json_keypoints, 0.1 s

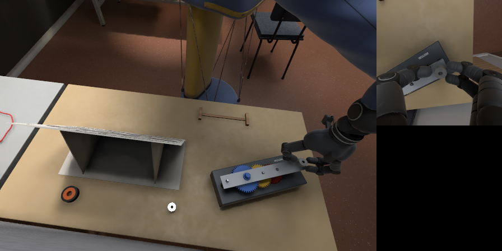R 644 -660 924, 0 0 -100, 96 28 0, 27, tips 0 -26 158, 15 24 160, -15 24 160. Base. Camera 464 -1059 1472, -29 45 -85, 80 59 4
{"arm": {"points": [643.2, -659.7, 1043.9, 621.1, -666.5, 923.8, 666.4, -653.2, 924.0], "thumb": [0.0, -25.6, 158.2], "index": [15.2, 24.2, 159.8], "middle": [-15.2, 23.9, 159.8]}, "base": [0.0, 0.0, 0.000]}

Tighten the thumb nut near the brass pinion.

{"arm": {"points": [644.3, -661.1, 1044.0, 626.9, -676.4, 923.9, 662.8, -645.4, 924.1], "thumb": [0.0, -24.8, 158.2], "index": [15.2, 24.0, 159.8], "middle": [-15.2, 24.1, 159.8]}}
